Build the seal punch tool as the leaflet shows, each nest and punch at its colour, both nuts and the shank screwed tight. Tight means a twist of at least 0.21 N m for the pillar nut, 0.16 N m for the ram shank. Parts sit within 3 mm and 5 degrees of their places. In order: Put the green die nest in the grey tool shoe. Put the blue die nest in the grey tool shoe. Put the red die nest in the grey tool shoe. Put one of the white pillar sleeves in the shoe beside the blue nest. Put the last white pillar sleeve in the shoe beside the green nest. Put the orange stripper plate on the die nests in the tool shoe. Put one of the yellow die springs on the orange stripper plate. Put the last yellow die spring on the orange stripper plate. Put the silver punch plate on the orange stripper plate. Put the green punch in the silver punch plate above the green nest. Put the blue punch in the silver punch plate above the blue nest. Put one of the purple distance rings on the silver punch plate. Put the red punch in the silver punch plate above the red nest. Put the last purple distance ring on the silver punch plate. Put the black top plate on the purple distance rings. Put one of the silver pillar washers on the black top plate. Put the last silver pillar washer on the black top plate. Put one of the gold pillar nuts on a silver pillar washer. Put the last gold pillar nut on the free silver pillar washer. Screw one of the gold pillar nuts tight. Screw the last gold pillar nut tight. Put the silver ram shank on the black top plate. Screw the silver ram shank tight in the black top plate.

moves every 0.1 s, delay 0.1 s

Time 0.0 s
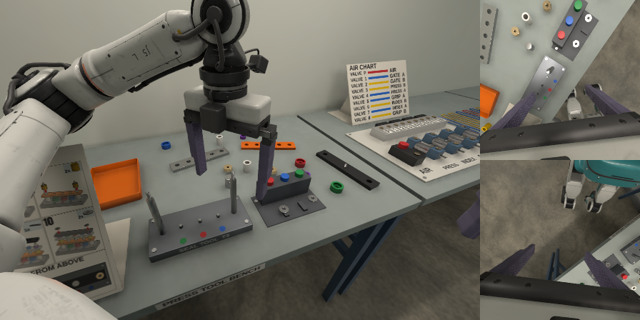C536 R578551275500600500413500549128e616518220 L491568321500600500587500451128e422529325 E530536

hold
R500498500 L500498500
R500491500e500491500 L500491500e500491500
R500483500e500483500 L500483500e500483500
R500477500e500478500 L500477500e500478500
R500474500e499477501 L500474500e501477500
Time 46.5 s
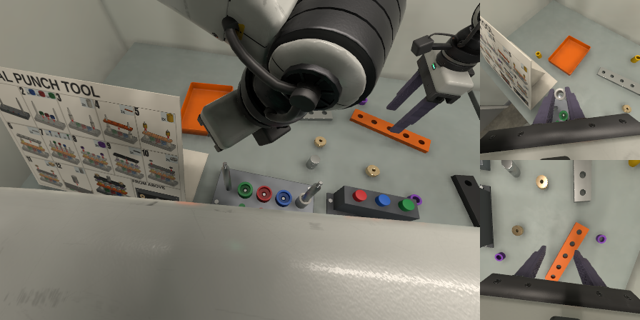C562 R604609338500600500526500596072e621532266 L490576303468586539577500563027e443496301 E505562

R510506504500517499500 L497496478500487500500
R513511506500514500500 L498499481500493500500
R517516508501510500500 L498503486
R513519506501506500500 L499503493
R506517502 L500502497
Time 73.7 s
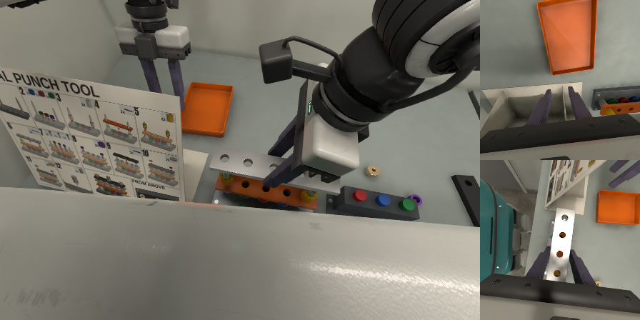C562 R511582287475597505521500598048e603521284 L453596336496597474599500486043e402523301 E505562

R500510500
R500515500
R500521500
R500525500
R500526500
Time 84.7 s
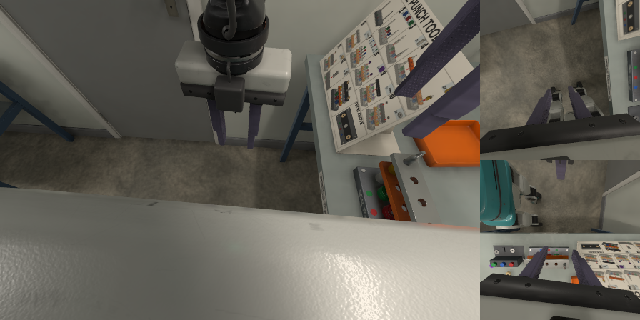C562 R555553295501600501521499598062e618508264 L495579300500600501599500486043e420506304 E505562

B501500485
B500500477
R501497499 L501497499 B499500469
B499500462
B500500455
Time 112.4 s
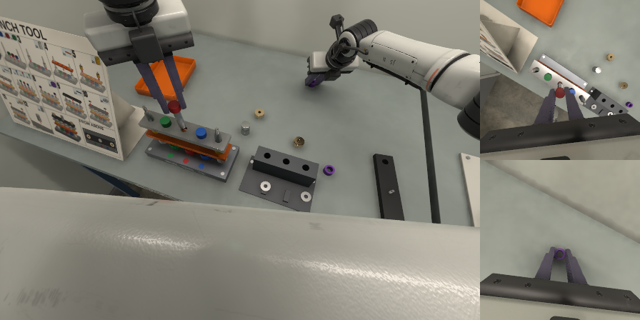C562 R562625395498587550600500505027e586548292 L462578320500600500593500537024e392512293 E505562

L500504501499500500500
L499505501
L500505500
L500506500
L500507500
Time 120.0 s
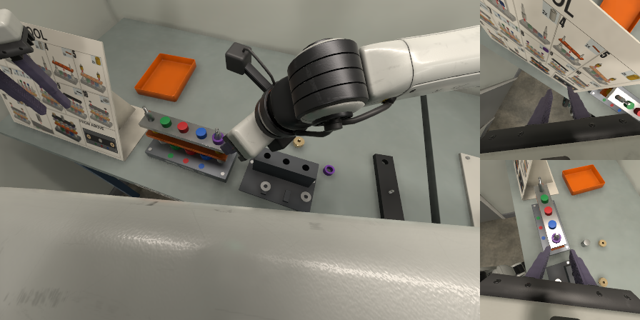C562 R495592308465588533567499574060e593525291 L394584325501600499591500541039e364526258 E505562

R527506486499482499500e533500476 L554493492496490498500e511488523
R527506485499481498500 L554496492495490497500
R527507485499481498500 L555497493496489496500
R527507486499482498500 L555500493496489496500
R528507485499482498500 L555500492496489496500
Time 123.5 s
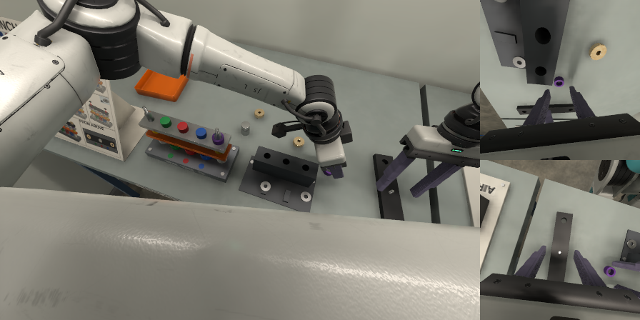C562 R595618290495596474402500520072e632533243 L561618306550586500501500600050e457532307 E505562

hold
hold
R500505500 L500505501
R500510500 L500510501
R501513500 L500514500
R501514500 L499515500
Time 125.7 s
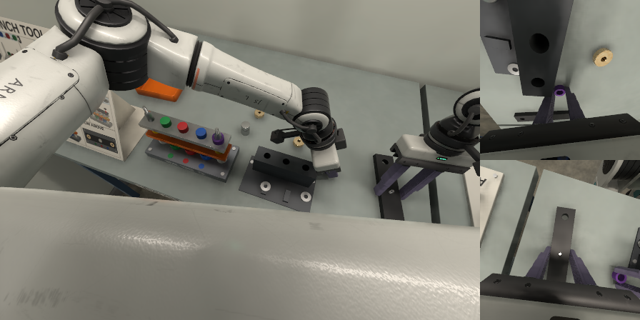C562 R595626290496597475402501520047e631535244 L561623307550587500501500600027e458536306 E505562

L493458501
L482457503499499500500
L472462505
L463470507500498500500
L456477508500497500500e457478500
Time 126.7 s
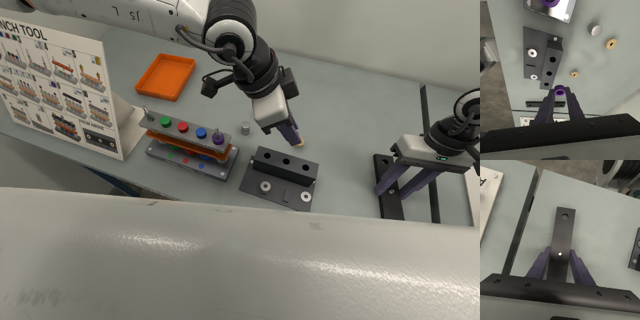C562 R595626290496597475402501520047e631535244 L525592313550586504493500600027e421515306 E505562

L451485509499497501500
L452485509499497501500e456496479
L452485510500497501500e458497476
L451487510500497501500e459502474
L450489509499497500500e460505472
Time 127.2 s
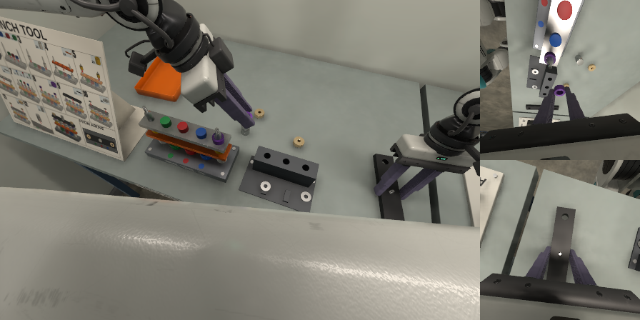C562 R595626290496597475402501520047e631535244 L499582318550586507487499599027e396513295 E505562

L450492510499497500500
L450495510500497501500
L449497510500497501500
L449498510499497501500
L449499510499497500500
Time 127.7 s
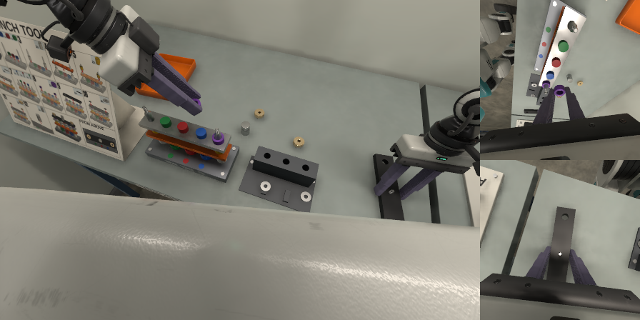C562 R595626290496597475402501520047e631535244 L471579323550586510481500598027e376518278 E505562

L450500510500497500500
L451500510500496501500
L454502509500496501500e488505476
L467506506
L482507503
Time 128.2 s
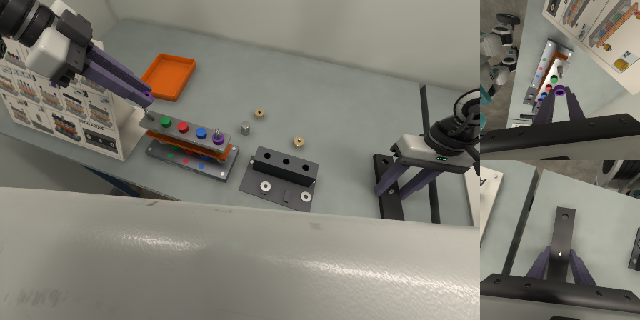C562 R595626290496597475402501520047e631535244 L445579328549586513475500597027e365524262 E505562

L493506502
L498503501
hold
L500500500
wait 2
L501502500
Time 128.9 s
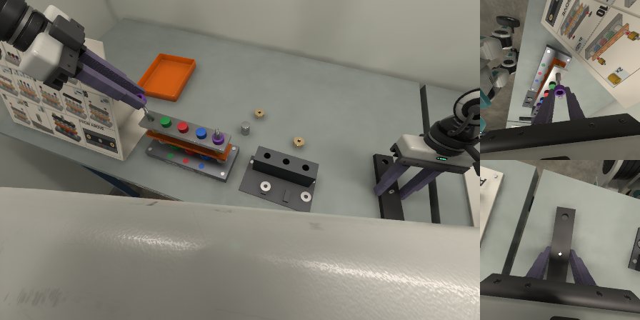C562 R595626290496597475402501520047e631535244 L442581329549586513475500597027e364525260 E505562

L502504500
L501507500
L501509500
L500513500
L500517500
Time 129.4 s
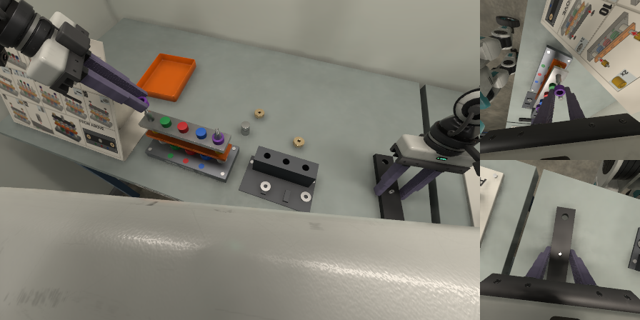C562 R595626290496597475402501520047e631535244 L442584329549586513475500597027e364525260 E505562

L500521500
L500523500
L500518500
L500511500
L500504500
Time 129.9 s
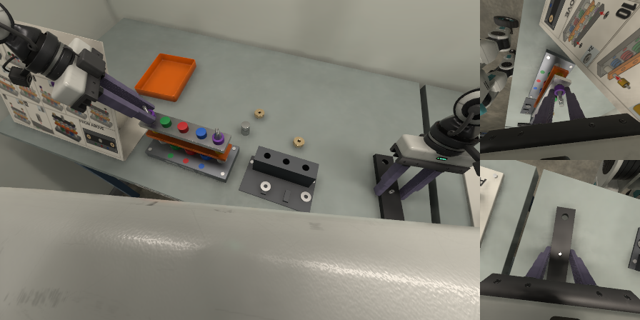C562 R595626290496597475402501520047e631535244 L442595329549586513475500597027e365528260 E505562

L500501500
hold
hold
R500491500 L500501500499500500515
R499481500
R492467502
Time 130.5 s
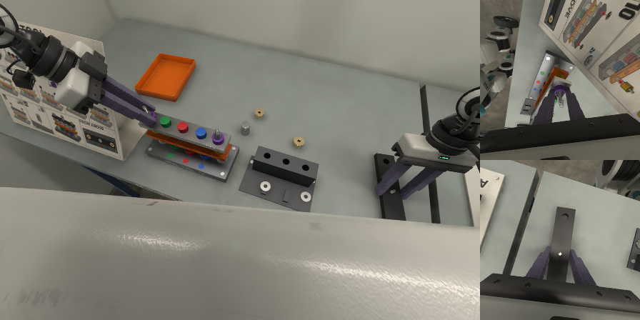C562 R595624290496597475402501520047e631535244 L442595329549586512475501597027e364528261 E505562

R484459504e499488504
R477464506500506500500
R472475506499512501500
R466481507499515501500
R460482509500517500500 L500498500
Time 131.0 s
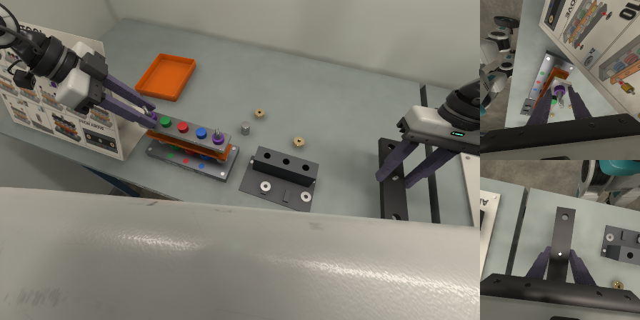C562 R584607292492597475405500532047e631531246 L442596329549586512475501597042e365528261 E505562

R455482510500518500500 L500492500
R452482511500518501500e488492526 L499483500
R451482512501518501500e486490527 L495470502
R451482511501518500500e484490528 L490460504
R451481511500517501500e482491528 L484455505
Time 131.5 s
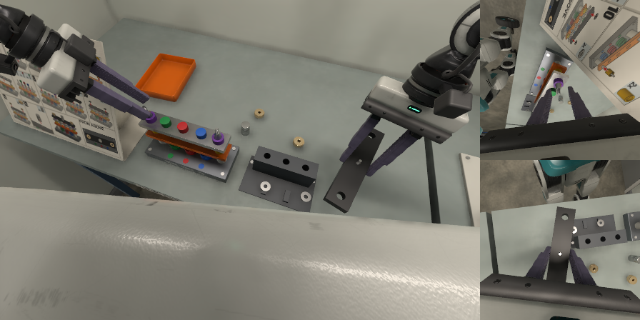C562 R558598298484597480421500562047e625527259 L441586329549586512475500597042e364527260 E505562

R451481511500517501500e480490528 L480455506
R451482512500518501500e478489527 L476458508
R451482512500518501500e476488527 L471462510
R452481512500518500500e474487526 L465469512
R453482511501518500500e472486524 L460477514
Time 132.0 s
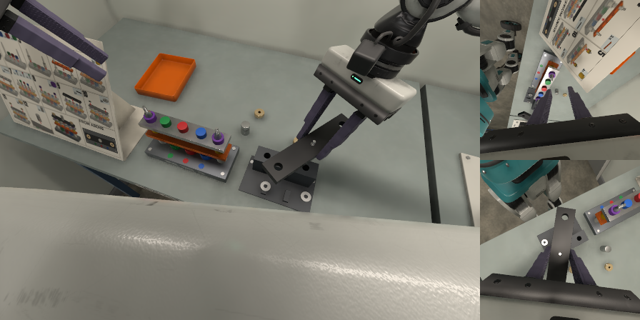C562 R531588304478597486446500584047e613521275 L427563334549586512475500597042e364523259 E505562

R455484511501518501500e472487521 L456486515
R457487511500518501500e471487519 L454493516
R455489512500517501500 L454498516
R452490512501516501500 L456500515
R451492512501517500500 L467501511
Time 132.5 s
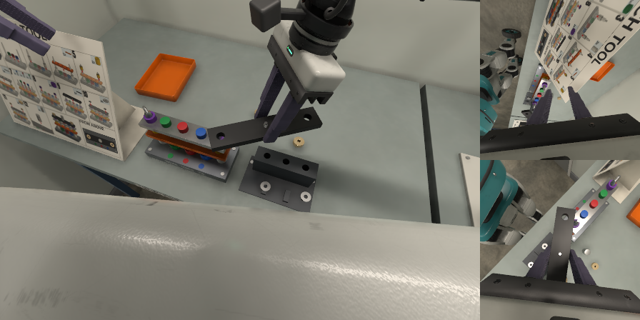C562 R506581310475597494477500597047e595514287 L403557342549586512475501597042e365521261 E505562

R451495512500518500500 L479501507
R452497511500518501500 L490500504
R453497512501517501500e457490509 L497500501
R456497512501517501500e458489505
R458498511501518501500
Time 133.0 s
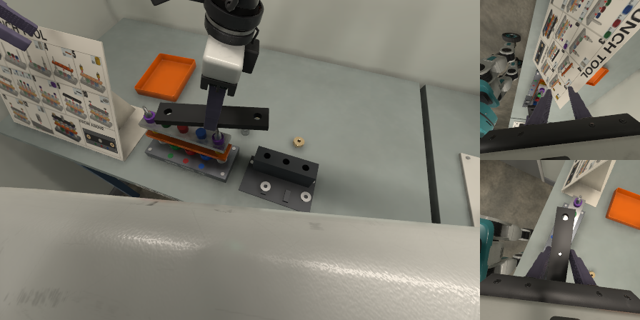C562 R479579316475597503511500599047e571509295 L395557344549586512475501597042e367520264 E505562

R464500509501517501500
R471500508501513500500
R479503506501507500500
R486506504
R493505502500501501500
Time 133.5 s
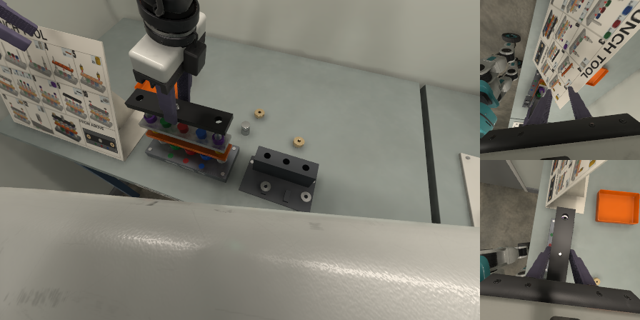C562 R463581320476597509533499594047e552507296 L395557344549587512475501597042e367520264 E505562

hold
R500499500 L500500500
hold
hold
R500503500
R501508500
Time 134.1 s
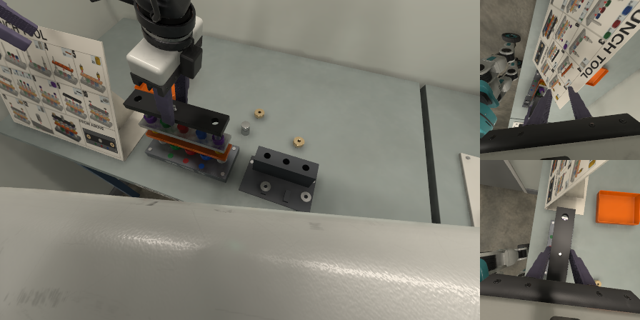C562 R461582321475597509534500594047e550508296 L395557344549586512475501597042e367520264 E505562

R501511500
R500512500
R500514500
R500515499
R500512499
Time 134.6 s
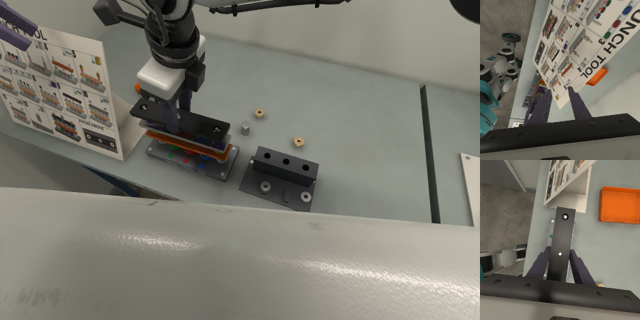C562 R462589321476597509534500594047e550511297 L395557344549586512475501597042e367520264 E505562

R500507500
R500503500
hold
R500500499500500500500
hold
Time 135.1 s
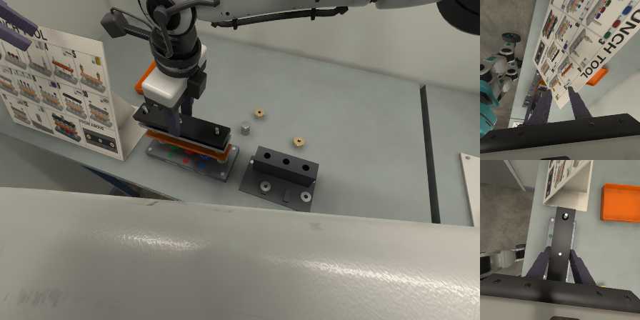C562 R462592321476597509534500594048e549513297 L395557344549586512475501597042e367520264 E505562

R500501500500500500514
hold
hold
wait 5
L501499500
L503493499
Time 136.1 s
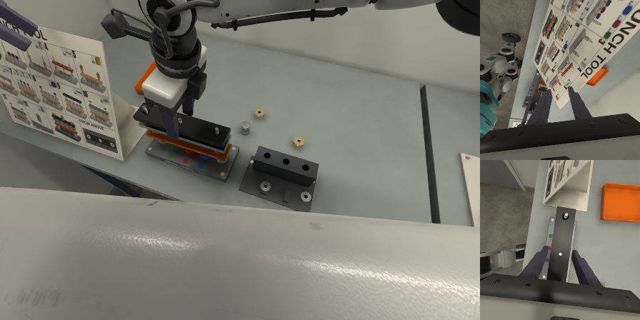C562 R462593321476597509534500594062e549513297 L395557344549586512475501597042e367520264 E505562

L508487497500500501500
L521492491500497503500e496496491
R501499500 L534500486499494504495
R501492499 L541508482498493505500
R505484499 L544513481498493506500
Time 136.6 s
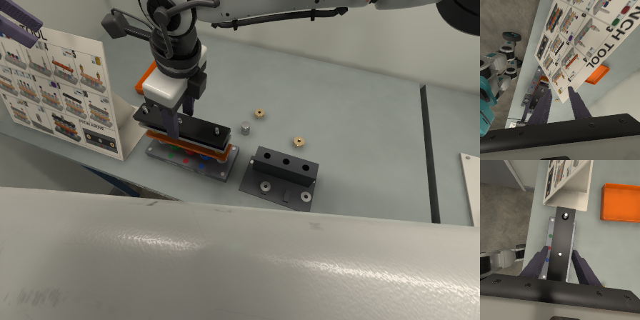C562 R462593321476597509534500594062e550513297 L404554341545588514470500596042e366519261 E505562

R519480499 L545514481498493505500
R535479497 L546514481498492505500
R546484496 L546514481497493505500
R550491496 L546514480497493504500e507491512
R551496496 L545515480497493504500e509487515
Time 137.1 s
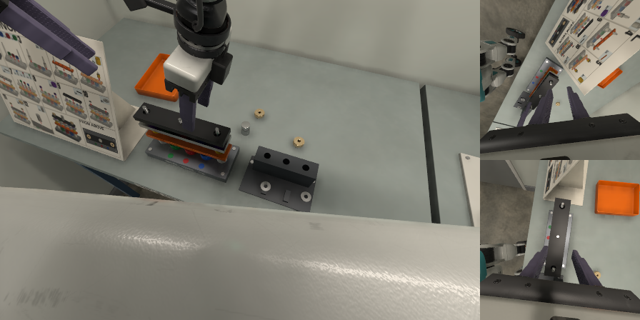C562 R475583320475596510534499594062e564507296 L429562331532593516457499590037e366519261 E505562

R551498495 L545514480497493505500
R552500495 L546514480497493505500
R552502496e544501481 L546514481497493504500
R552503496 L545514480497493504500
R551503495 L545514480496492504500e534479533
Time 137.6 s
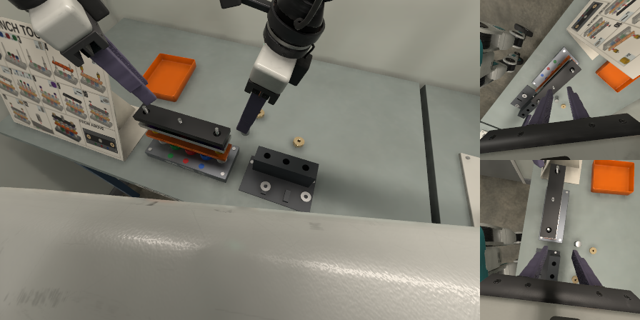C562 R503582317475596510534499594062e591507287 L454570320521597514445499584037e374511274 E505562

R551504495 L546514480496492504500e541479533
R551504495 L546514480496493504500e546482532
R551503495 L545516480496492504500e550485530
R551503496 L544517480496492504500
R550504496 L543522481496493504500
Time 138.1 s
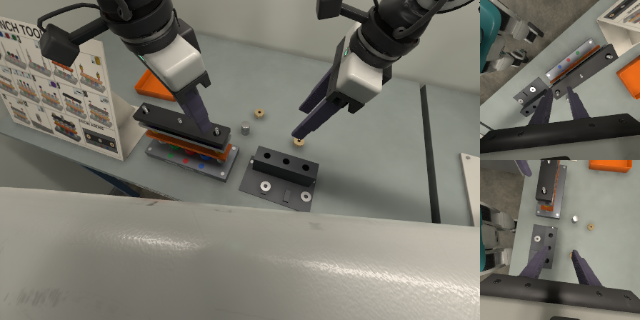C562 R532584315475596510534499594062e613512271 L479578309510599510434500575037e398500292 E505562

R547504496 L540527482497494503500
R536502497 L536533484498495502500
R523501497 L533537486498495501500
R510500499 L531540487497495501500
R503500500 L529541487497496502500
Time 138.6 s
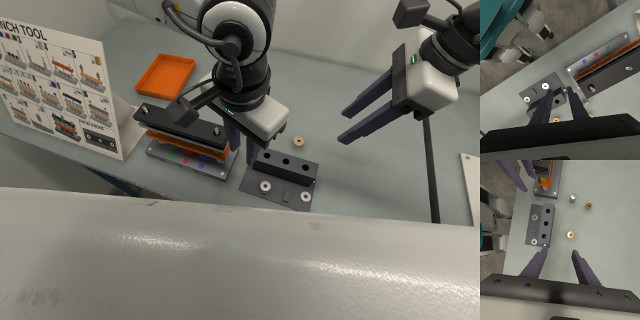C562 R553585313475596509534500594062e625518256 L500594300503600504425499567037e427503303 E505562

L526542488497496502500e540522507
L522541490498497501500
L513531495
L505520498500499499500
L501511500
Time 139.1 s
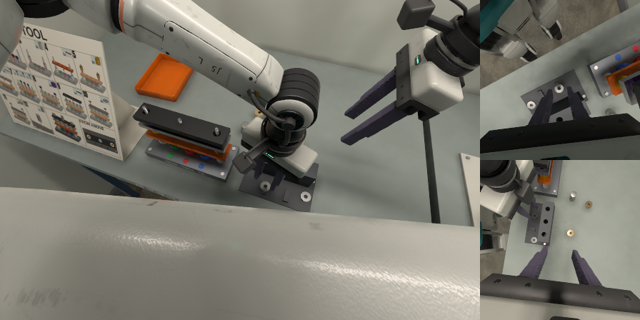C562 R554585313476597509534500594062e625518256 L513615294499600500421499562037e447515307 E505562

L501505500
hold
hold
L499500500
hold
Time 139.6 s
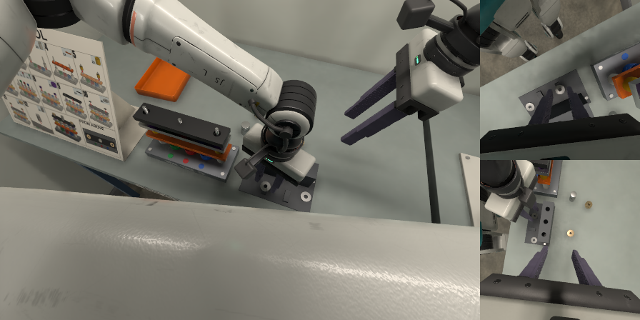C562 R554585313476597509534500594062e625518256 L514619294500600500421500561037e448517307 E505562

hold
hold
L500504500
L500508500
L501511500
L501510500501500499500
